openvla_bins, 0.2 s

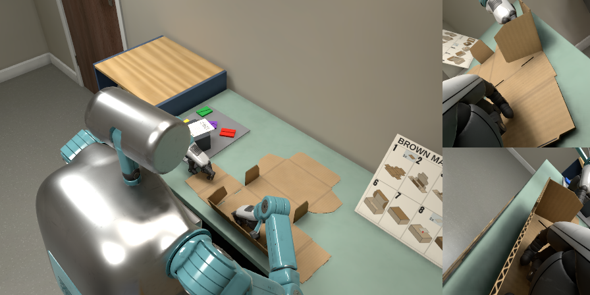R 82 278 1403, 3 76 65, -65 -48 59, 25, tips 16 19 106, 17 75 105, 6 44 73. L -69 112 1580, 13 78 61, -82 -26 51, 29, tips 16 -16 107, 16 -76 108, 6 -44 74. Base. Camera 1146, 0 -74 -67

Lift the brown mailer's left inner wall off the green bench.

128 128 128 128 128 128 72 128 128 128 128 128 128 128 128 128 129 121 120 124 131 125 71 128 128 128 128 128 128 128 128 128 128 128 128
